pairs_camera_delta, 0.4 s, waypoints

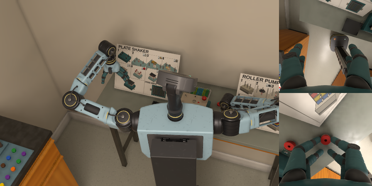R 487 189 1927, 12 66 75, 34 68 -65, 22, tips 19 -19 131, 19 20 131, -19 13 129, -19 -13 129. L -131 -73 1819, 12 66 75, 98 1 -17, 112, tips 19 66 131, 19 -66 131, -19 -66 131, -19 66 131. Base. Camera 1638, -12 -65 -75

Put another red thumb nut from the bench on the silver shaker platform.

R: position x=-3 y=-13 z=-15 rotation rx=+0.2 ry=+0.7 rz=+0.5 grip=-15 thumb thumb_x=+0 thumb_y=+4 thumb_z=-1 index index_x=+0 index_y=-6 index_z=-2 middle middle_x=+0 middle_y=+0 middle_z=+0 ring ring_x=+0 ring_y=+0 ring_z=+0 | L: position x=+0 y=+0 z=+0 rotation rx=+0.1 ry=+0.0 rz=+0.0 | base forward=+0 left=+0 turn_left=+0.0
